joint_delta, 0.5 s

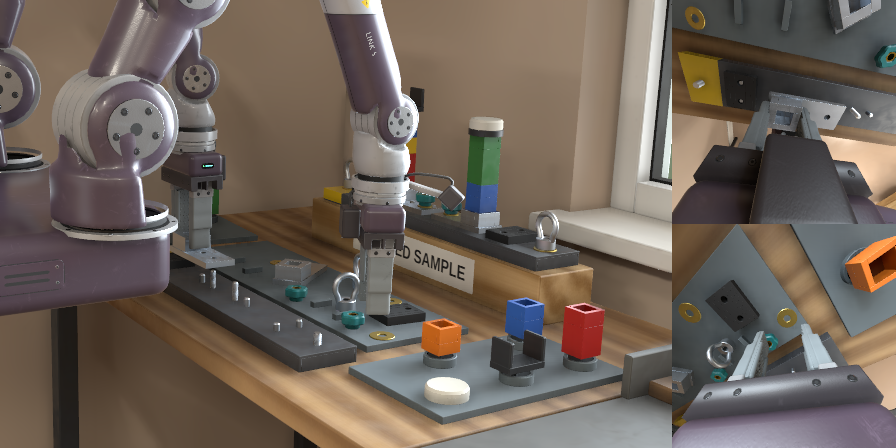R joints 1 25 21 112 1 22 25, 400 -193 57, -1 1 -100, -45 -89 -1, 47. L joints -17 5 34 124 0 17 16, 305 113 79, 0 0 -100, -1 -100 0, 40. Torso joints 647. Base. Camera -398 -1258 448, 56 80 -22, 83 -56 4

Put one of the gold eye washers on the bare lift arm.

R520529509481493478526500 L500498499501503502497490 B500500500
